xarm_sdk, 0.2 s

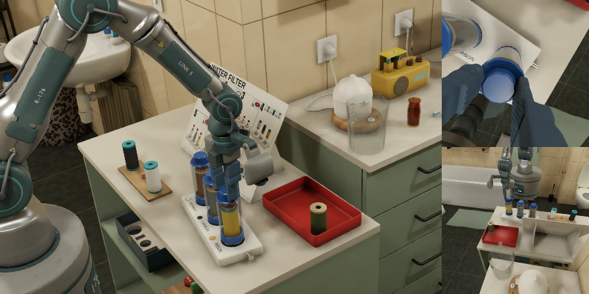R 516 115 964, 0 0 -100, 49 -87 0, 39. Base. Camera 394 -1164 1838, 7 86 -50, 99 -14 -10
arm.set_servo_cartesian([515.9, 115.1, 963.7, -179.9, -0.1, 29.1])
arm.set_gripper_position(364)
base.move(0.0, 0.0, 0.0)

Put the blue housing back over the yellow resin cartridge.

arm.set_servo_cartesian([516.8, 114.4, 962.4, -179.8, 0.0, 29.1])
arm.set_gripper_position(487)
